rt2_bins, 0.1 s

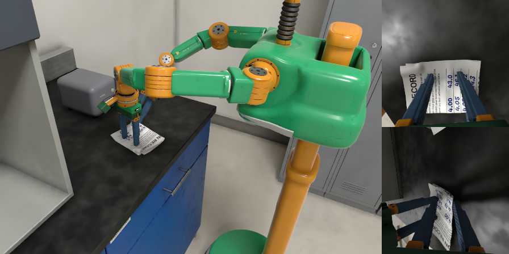R 464 127 37, 15 69 -71, -15 -69 -70, 30. L 436 200 14, 1 -1 -100, 98 -22 1, 45. Camera -62 835 610, 34 -75 -57, -90 -44 4

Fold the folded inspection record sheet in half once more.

0 128 128 128 135 127 128 159 128 128 128 128 128 128 113
